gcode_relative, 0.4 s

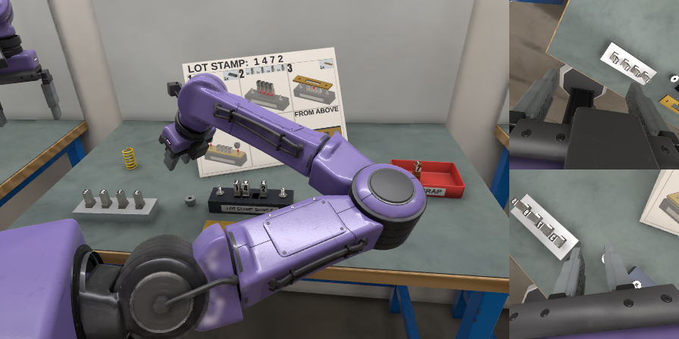R 476 -282 135, 53 30 -79, 50 -87 0, 28. L 557 -6 249, 0 0 -100, 0 -100 0, 94. Camera -242 -290 519, 84 -19 -52, -25 -97 -5

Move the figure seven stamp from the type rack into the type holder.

T1 G91 G1 X8.2 Y46.7 Z-4.3 A0.6 B-0.8 C12.7 S28.1
